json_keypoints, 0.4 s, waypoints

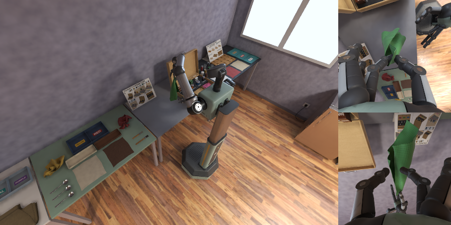R 468 -34 299, 98 15 -15, -15 99 0, 23, tips 0 -21 145, 23 102 129, 0 20 147, -23 103 129. L 597 -2 502, -1 0 -100, -96 27 1, 0, tips 0 7 144, 23 -77 145, 0 -6 148, -23 -78 145. Base. Camera -487 985 1618, 50 -41 -76, -64 -77 -1
{"right": {"points": [350.3, -51.9, 316.2, 470.8, -55.7, 298.7, 464.6, -13.2, 298.8], "thumb": [0.0, -21.0, 144.6], "index": [23.0, 102.2, 129.2], "middle": [0.0, 19.7, 146.7], "ring": [-23.0, 102.6, 129.2]}, "left": {"points": [598.3, -2.2, 622.2, 587.8, 0.2, 502.2, 607.1, -5.2, 502.1], "thumb": [0.0, 6.6, 144.3], "index": [23.0, -77.4, 145.0], "middle": [0.0, -5.8, 148.3], "ring": [-23.0, -77.6, 144.9]}, "base": [0.0, 0.0, 0.000]}

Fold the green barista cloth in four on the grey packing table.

{"right": {"points": [351.8, -50.1, 316.5, 472.4, -54.5, 299.0, 466.2, -11.7, 299.1], "thumb": [0.0, -20.9, 144.7], "index": [23.0, 102.9, 128.6], "middle": [0.0, 20.5, 146.8], "ring": [-23.0, 102.3, 129.5]}, "left": {"points": [596.6, -1.3, 622.5, 586.8, -0.1, 502.5, 606.3, -4.3, 502.5], "thumb": [0.0, -14.2, 133.1], "index": [23.0, -78.4, 145.3], "middle": [0.0, 29.6, 124.8], "ring": [-23.0, -77.8, 144.7]}, "base": [0.0, -0.6, 0.000]}
